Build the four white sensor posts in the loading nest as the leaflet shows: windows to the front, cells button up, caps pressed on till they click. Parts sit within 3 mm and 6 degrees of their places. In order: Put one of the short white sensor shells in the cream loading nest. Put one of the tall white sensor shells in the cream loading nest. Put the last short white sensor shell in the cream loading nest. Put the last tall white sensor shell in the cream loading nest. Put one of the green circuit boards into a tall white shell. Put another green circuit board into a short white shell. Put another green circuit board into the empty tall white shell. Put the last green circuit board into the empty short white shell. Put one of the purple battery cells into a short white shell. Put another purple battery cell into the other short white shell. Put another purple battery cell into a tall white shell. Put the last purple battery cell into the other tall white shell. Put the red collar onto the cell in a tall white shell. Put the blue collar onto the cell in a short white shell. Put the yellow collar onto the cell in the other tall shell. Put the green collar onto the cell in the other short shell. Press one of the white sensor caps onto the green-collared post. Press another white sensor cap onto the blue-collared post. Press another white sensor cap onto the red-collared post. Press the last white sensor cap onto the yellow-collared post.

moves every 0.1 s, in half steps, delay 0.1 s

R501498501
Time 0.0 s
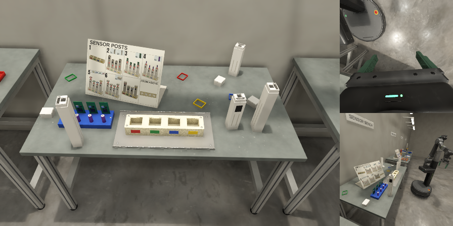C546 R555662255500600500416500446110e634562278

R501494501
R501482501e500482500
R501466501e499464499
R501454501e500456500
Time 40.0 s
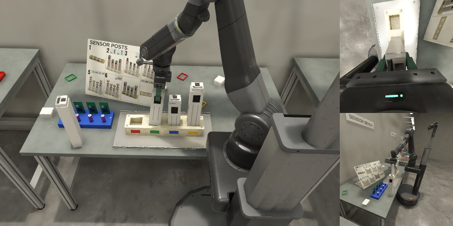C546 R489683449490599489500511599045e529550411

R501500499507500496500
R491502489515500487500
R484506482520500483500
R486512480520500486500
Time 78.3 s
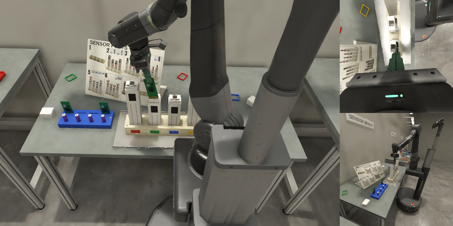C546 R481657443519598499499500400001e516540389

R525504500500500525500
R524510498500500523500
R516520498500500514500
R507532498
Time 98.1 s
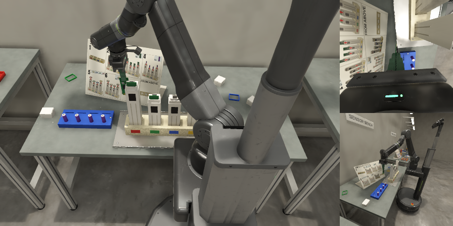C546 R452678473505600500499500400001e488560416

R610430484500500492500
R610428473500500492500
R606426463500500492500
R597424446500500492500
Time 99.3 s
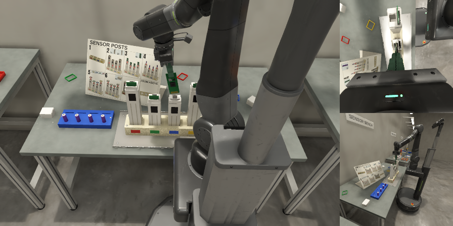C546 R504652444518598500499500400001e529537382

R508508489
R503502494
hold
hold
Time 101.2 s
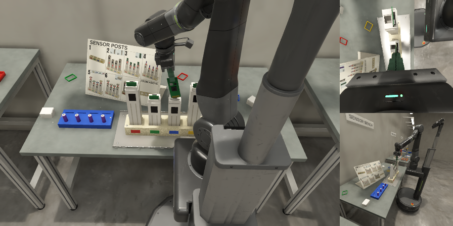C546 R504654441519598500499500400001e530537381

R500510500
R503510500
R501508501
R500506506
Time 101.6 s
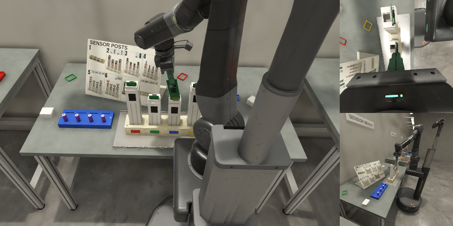C546 R504656441519598500499500400001e528537383

R502502507
R501500504
hold
hold
R494498500
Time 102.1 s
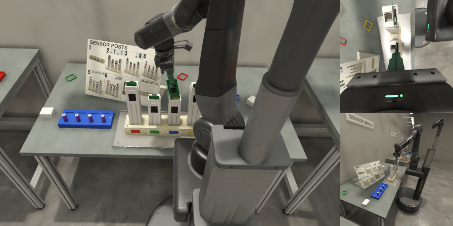C546 R504657442519598500499500400001e527537384

R492500500499500501500
R501500499500500511500
R516502498502502521500
R521504498500500525500
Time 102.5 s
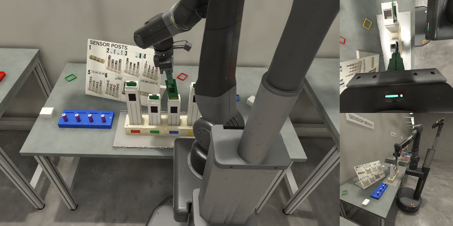C546 R503657442516599500499500400001e528537383

R521512498500500523500
R514522497500500514500
R507534496
R501548496
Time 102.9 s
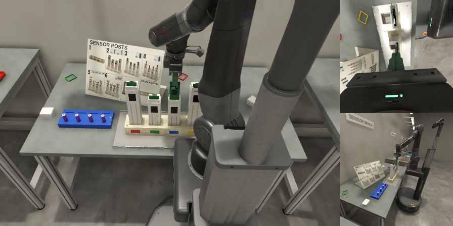C546 R507660442500600500498500400001e532536381

R501556496
R501554496
R503548497
R501536499
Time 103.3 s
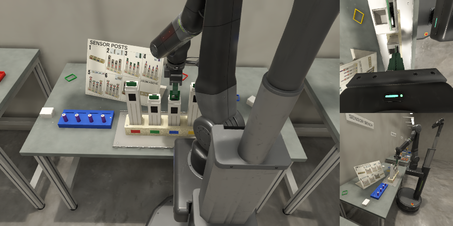C546 R508672441500600500499500400001e526538390

R500524500
R500514500
R501508499
R501504499
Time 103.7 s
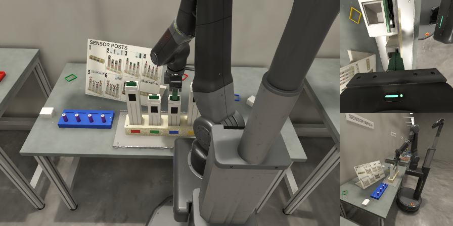C546 R508678441500600500499500400001e521540396

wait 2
R500500500500500500516
hold
R501500499
hold
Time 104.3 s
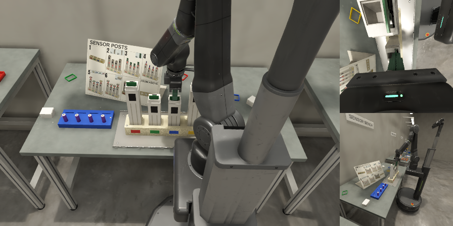C546 R508678441500600500499500400001e521540396

hold
hold
hold
hold
hold
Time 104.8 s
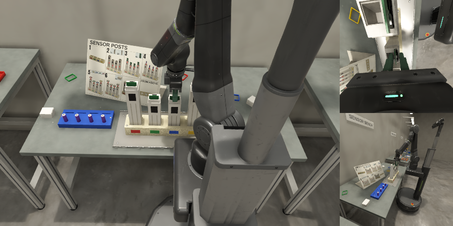C546 R508679441500600500499500400017e521540396

hold
hold
R499482501
R496462504500502500521
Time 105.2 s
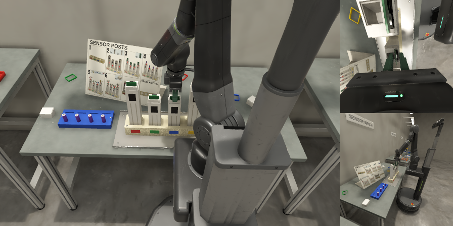C546 R508678441500600500499500400017e521540396

R487454513500510500500
R474452527500518500500
R448456545500530500500
R427460558500540500500
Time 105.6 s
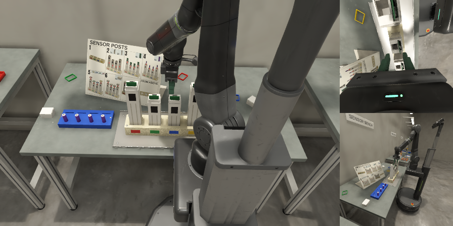C546 R503668446500600500488500401038e525538390

R412460562500548500500
R405460558499554501500
R405468549499554501500
R407482538500552500500
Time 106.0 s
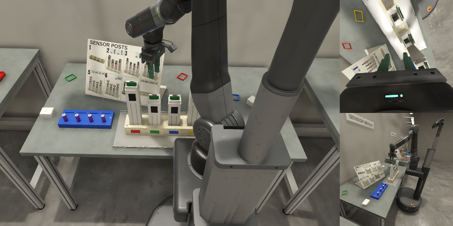C546 R483659459500600500452500412038e518541396

R403508525501554501500
R398534516501556501500
R397554500501556501500
R397562486501554501500
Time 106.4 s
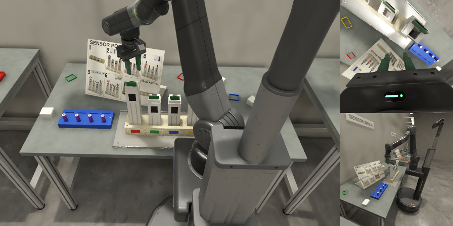C546 R460663465501600500420501440038e505547404

R399566475500552503500
R406570470500548503500
R422578469501540501500
R436588468501532501500
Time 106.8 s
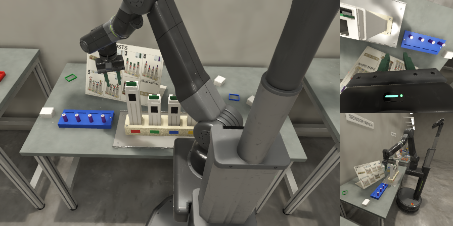C546 R438678460501600500403501474038e487557408

R451600470500524503500
R463606472499522501500
R471598475500518503500
R477582481501514501500
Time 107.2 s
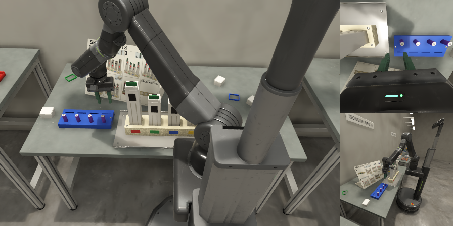C546 R427701454501600500400501494038e471570411

R483556486500510500500
R487536490500506503500
R493520493500504503500
R497510494
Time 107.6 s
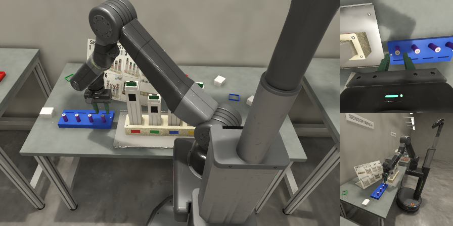C546 R423713451500600500400500501038e463579412

R499504496
hold
hold
hold
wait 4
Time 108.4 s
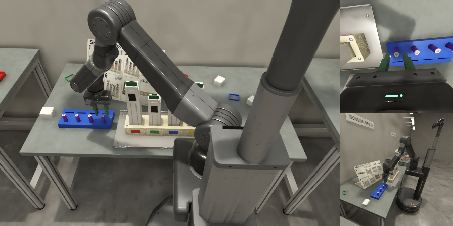C546 R423714450500600500400500501038e462580412

R504498499
hold
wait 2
R500508500
R501518499
